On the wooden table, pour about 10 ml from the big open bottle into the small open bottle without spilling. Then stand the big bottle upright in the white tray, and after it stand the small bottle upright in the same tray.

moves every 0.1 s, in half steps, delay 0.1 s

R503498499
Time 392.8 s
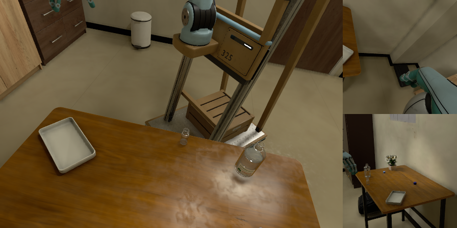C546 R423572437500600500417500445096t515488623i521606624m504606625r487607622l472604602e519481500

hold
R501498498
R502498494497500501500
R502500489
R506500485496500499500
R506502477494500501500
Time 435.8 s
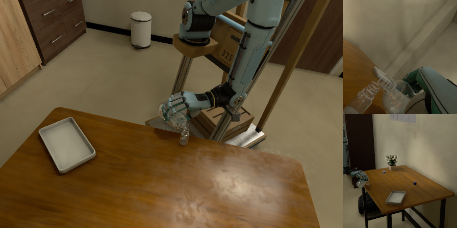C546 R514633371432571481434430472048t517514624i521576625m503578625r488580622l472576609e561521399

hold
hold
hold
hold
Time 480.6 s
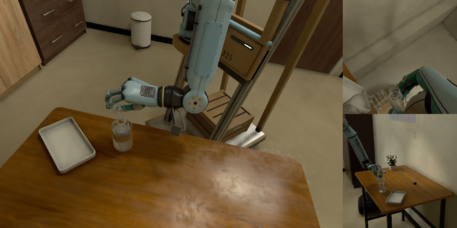C546 R468612361427564522432430478021t515526625i524561625m507564626r490542556l478542551e533513402

hold
hold
hold
hold
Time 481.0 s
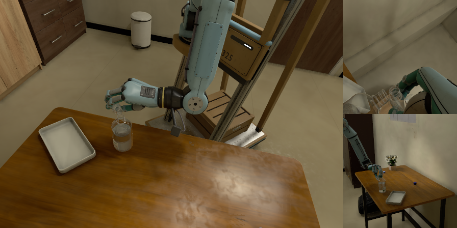C546 R468612361426564522433430477021t515526625i524561625m507564626r490542556l478542551e534513402

hold
hold
hold
hold
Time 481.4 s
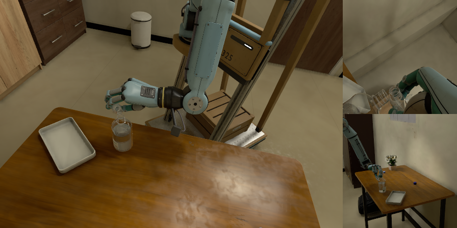C546 R468612361426564522433430477021t515526625i524561625m507564626r490542556l478542551e534513402

hold
R502496501502500501500
hold
R501498503502500501500
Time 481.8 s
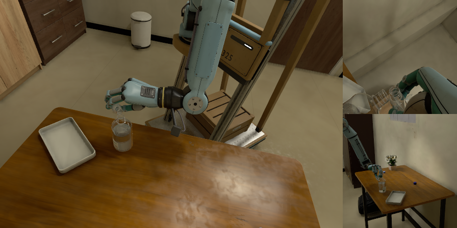C546 R468612361426563523433430477021t515526625i524561625m507564626r490542556l478542551e534513402

R501498503502500501500
hold
R502496501503500502500
hold
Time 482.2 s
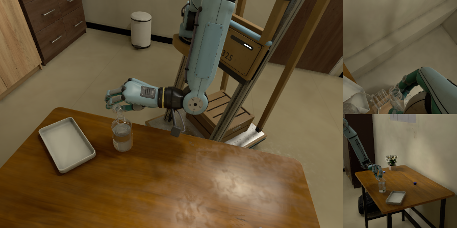C546 R468612361426563523433430476021t515526625i524561625m507564626r490542556l478542551e534514401

R502498501
R500498500502500501500
hold
R500498500502500501500
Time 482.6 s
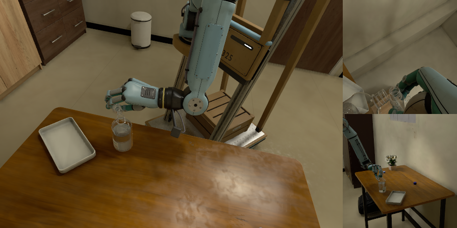C546 R468612361425562524434429476021t515526625i524561625m507564626r490542556l478542551e534514401

R501498503502500501500
R501498503503500502500
hold
hold
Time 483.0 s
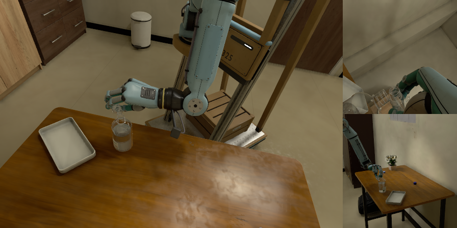C546 R467612361425561525434429475021t515526625i524561625m507564626r490542556l478542551e534514401

R503496502502500501500
hold
R503496502502500501500
R501498503502500501500
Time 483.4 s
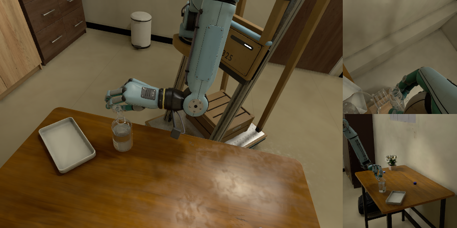C546 R468612361424560526435429474021t515526625i524561625m507564626r490542556l478542551e534515401

hold
hold
hold
hold
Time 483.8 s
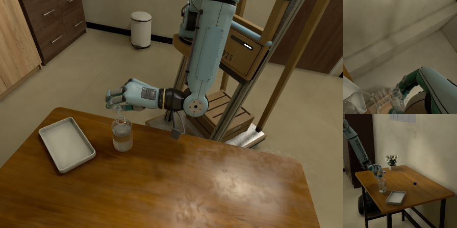C546 R468612361424560526435429473021t515526625i524561625m507564626r490542556l478542551e534515400

hold
hold
hold
hold
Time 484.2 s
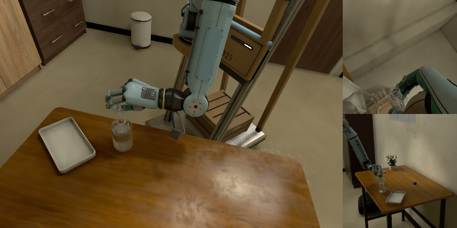C546 R468612361424560526435429473021t515526625i524561625m507564626r490542556l478542551e534515400

hold
hold
hold
hold
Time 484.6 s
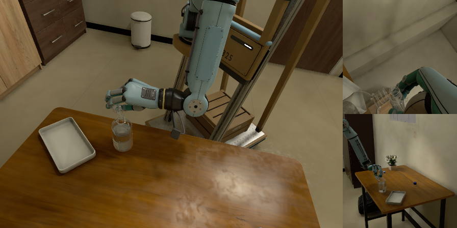C546 R468612361424560526435429473021t515526625i524561625m507564626r490542556l478542551e534515400

hold
hold
hold
hold
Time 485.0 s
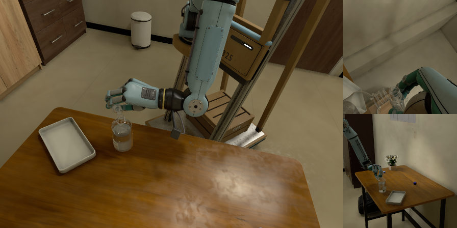C546 R468612361424560526435429473021t515526625i524561625m507564626r490542556l478542551e534515400

hold
hold
hold
hold
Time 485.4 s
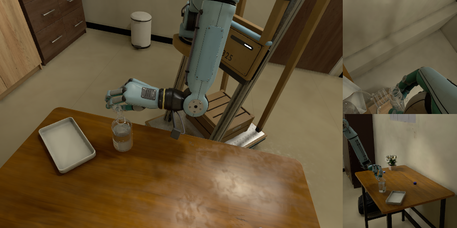C546 R468612361424560526435429473021t515526625i524561625m507564626r490542556l478542551e534515400

hold
hold
hold
hold
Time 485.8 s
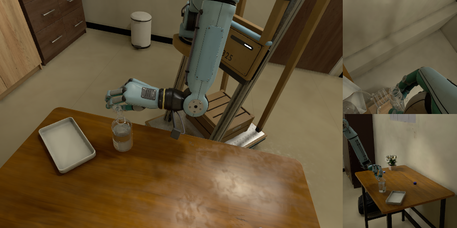C546 R468612361424560526435429473021t515526625i524561625m507564626r490542556l478542551e534515400

hold
hold
hold
hold
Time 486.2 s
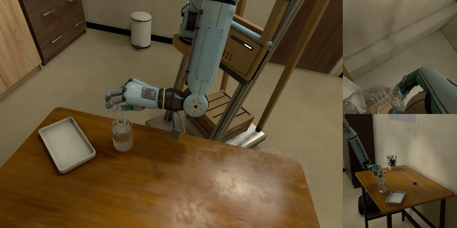C546 R468612361424560526435429473021t515526625i524561625m507564626r490542556l478542551e534515400

hold
hold
hold
hold
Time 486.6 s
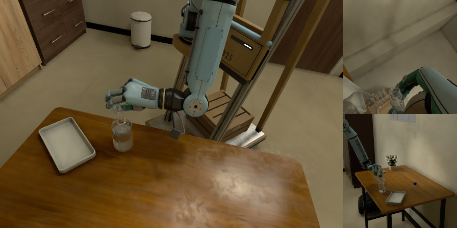C546 R468612361424560526435429473021t515526625i524561625m507564626r490542556l478542551e534515400

hold
hold
hold
hold
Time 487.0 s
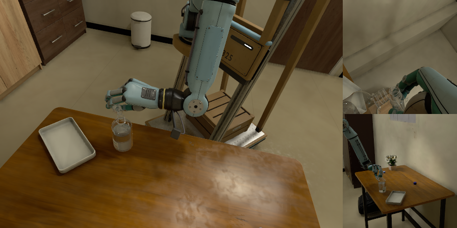C546 R468612361424560526435429473021t515526625i524561625m507564626r490542556l478542551e534515400

hold
hold
hold
hold
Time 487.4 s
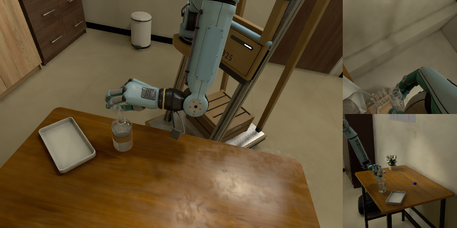C546 R468612361424560526435429473021t515526625i524561625m507564626r490542556l478542551e534515400

hold
hold
hold
hold
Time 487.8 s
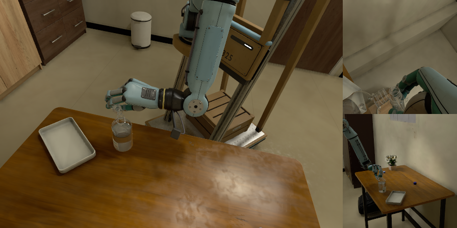C546 R468612361424560526435429473021t515526625i524561625m507564626r490542556l478542551e534515400

hold
hold
hold
hold
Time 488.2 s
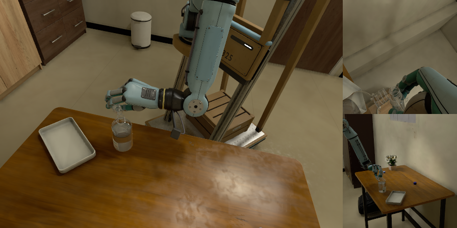C546 R468612361424560526435429473021t515526625i524561625m507564626r490542556l478542551e534515400

hold
hold
hold
hold
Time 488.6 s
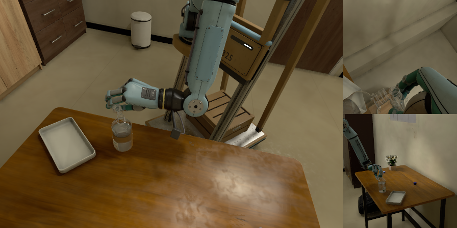C546 R468612361424560526435429473021t515526625i524561625m507564626r490542556l478542551e534515400

hold
R502498501498500499500
R501498503495500497500
R501498503492500497500
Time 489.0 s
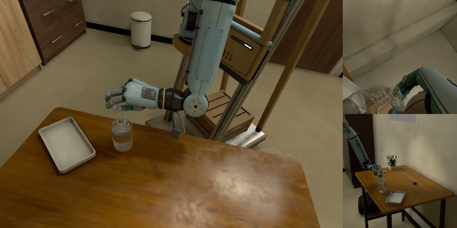C546 R468612361424560526435429473021t515526625i524561625m507564626r490542556l478542551e534515400

R501498503491500496500
R501498503492500494500
R501498503492500494500
R501498503492500494500
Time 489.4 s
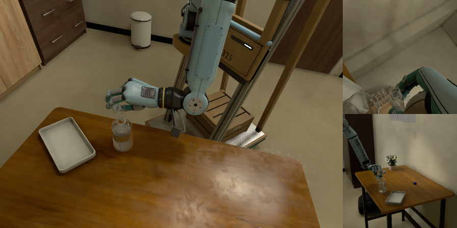C546 R468612361426563523433429476021t515526625i524561625m507564626r490542556l478542551e534514401

R499498502492500494500
hold
R499498502495500497500
hold
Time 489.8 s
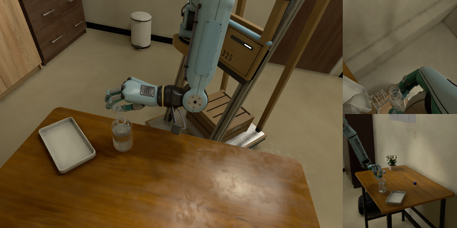C546 R468612361428566521431431479021t515526625i524561625m507564626r490542556l478542551e533512403

hold
hold
hold
hold
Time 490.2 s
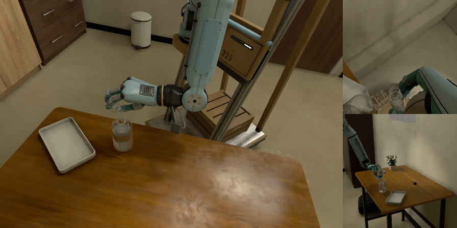C546 R467612361428567520430431480021t515526625i524561625m507564626r490542556l478542551e533512403

hold
hold
hold
hold
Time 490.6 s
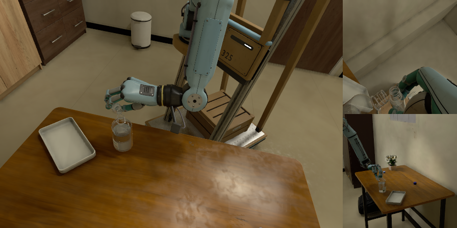C546 R467612361428567520430431480021t515526625i524561625m507564626r490542556l478542551e533512403

R502496501502500501500
R502496501503500502500
R502496501505500503500
R500498500504500505500
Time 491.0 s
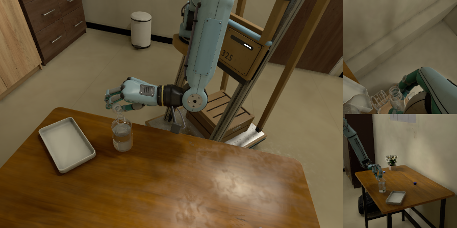C546 R468612361428566520431431480021t515526625i524561625m507564626r490542556l478542551e533512403

R500498500504500505500
R503498499505500503500
R503496499505500503500
R502496501505500503500
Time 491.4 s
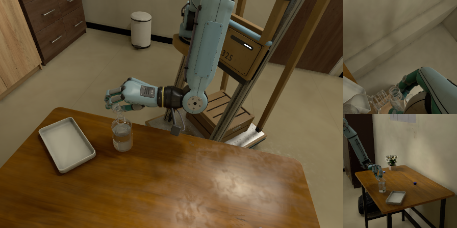C546 R467612361426564522432430478021t515526625i524561625m507564626r490542556l478542551e533513402

R502498501505500503500
R502498501505500503500
R502498501505500503500
hold
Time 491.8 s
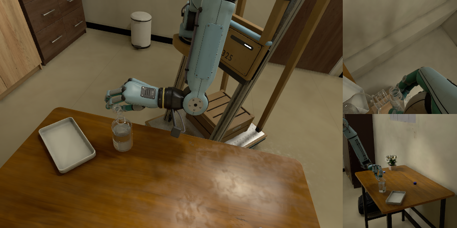C546 R468612361425562524434429476021t515526625i524561625m507564626r490542556l478542551e534514401

R502498501503500502500
R502498501503500502500
R502498501503500502500
R502498501503500502500
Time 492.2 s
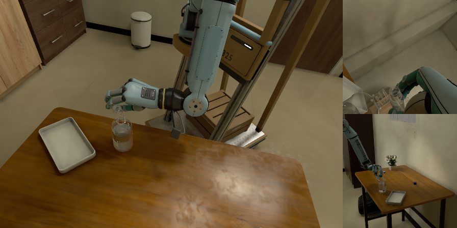C546 R468612361424560525435429474021t515526625i524561625m507564626r490542556l478542551e534515401

R502498501503500502500
hold
R502498501502500501500
R502496501502500501500
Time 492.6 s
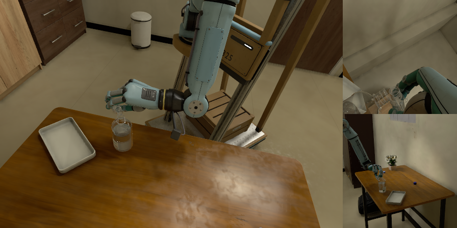C546 R468612361424559527435429473021t515526625i524561625m507564626r490542556l478542551e534515400

hold
R501496503502500501500
hold
hold
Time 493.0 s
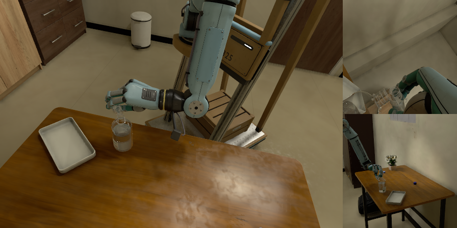C546 R468611361423558527436429472021t515526625i524561625m507564626r490542556l478542551e535515400

hold
hold
hold
hold
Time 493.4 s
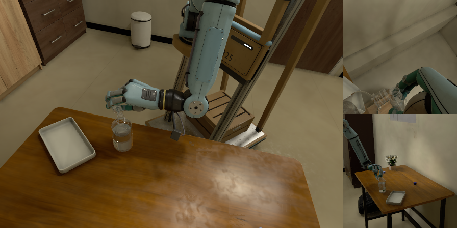C546 R468611361423558527436429472021t515526625i524561625m507564626r490542556l478542551e535515400

hold
hold
hold
hold
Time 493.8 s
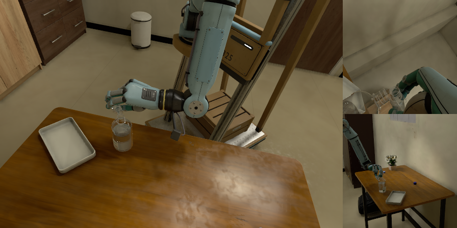C546 R468611361423558527436429472021t515526625i524561625m507564626r490542556l478542551e535515400

hold
hold
hold
hold
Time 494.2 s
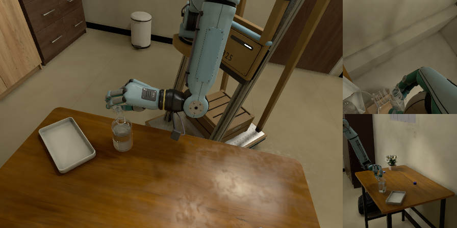C546 R468611361423558527436429472021t515526625i524561625m507564626r490542556l478542551e535515400

hold
hold
hold
hold
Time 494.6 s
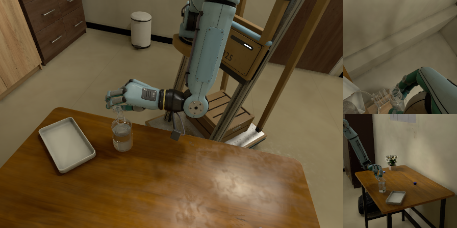C546 R468611361423558527436429472021t515526625i524561625m507564626r490542556l478542551e535515400

hold
hold
hold
hold
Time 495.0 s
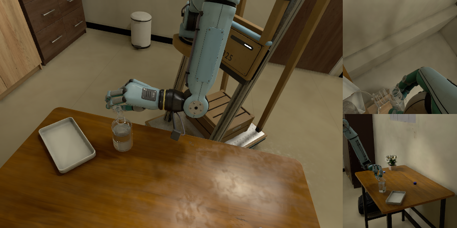C546 R468611361423558527436429472021t515526625i524561625m507564626r490542556l478542551e535515400

hold
hold
hold
hold
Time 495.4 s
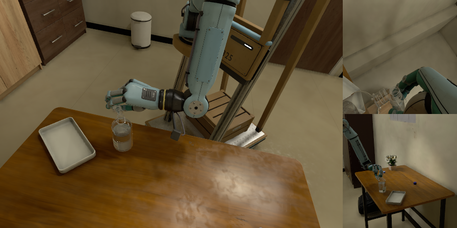C546 R468611361423558527436429472021t515526625i524561625m507564626r490542556l478542551e535515400

hold
hold
hold
hold
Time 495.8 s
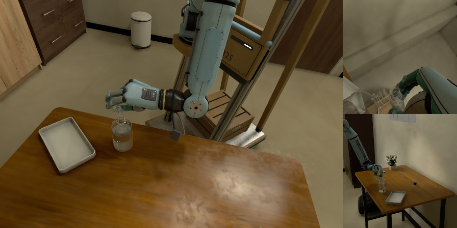C546 R468611361423558527436429472021t515526625i524561625m507564626r490542556l478542551e535515400

R500498500498500499500
R500498500497500498500
R499498502492500497500
R501498503489500495500
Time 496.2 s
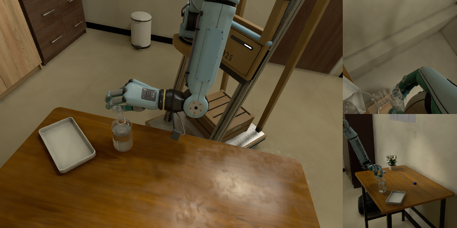C546 R468612360424559527436429472021t515526625i524561625m507564626r490542556l478542551e534515400

R501500503488500492500
R499500504488500492500
R499500504488500492500
R499500504488500492500
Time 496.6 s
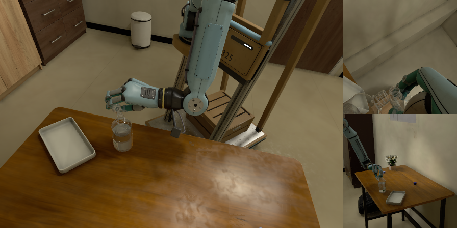C546 R468612360426563523433430476021t515526625i524561625m507564626r490542556l478542551e533514401

R501498503490500493500
R501498503492500494500
hold
hold
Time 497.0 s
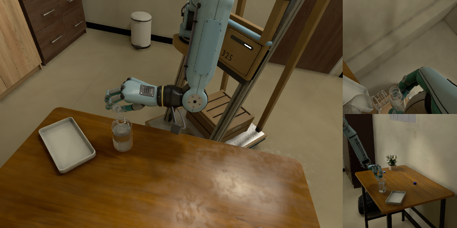C546 R468612361428567519430431481021t515526625i524561625m507564626r490542556l478542551e532512403

hold
hold
hold
hold
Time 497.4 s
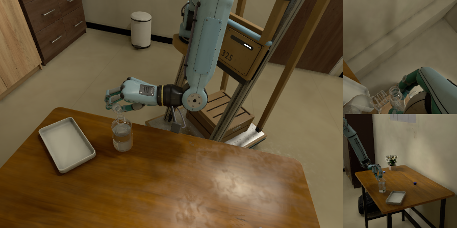C546 R468612361429568519430431481021t515526625i524561625m507564626r490542556l478542551e532512403

hold
hold
hold
hold
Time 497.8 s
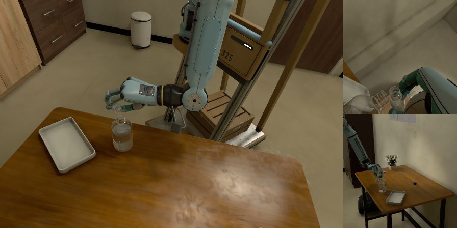C546 R468612361429568519430431481021t515526625i524561625m507564626r490542556l478542551e532512403

hold
hold
hold
hold
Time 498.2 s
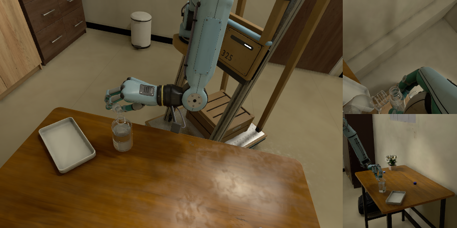C546 R468612361429568519430431481021t515526625i524561625m507564626r490542556l478542551e532512403

hold
R502498501502500501500
R502496501505500503500
R502496501507500504500
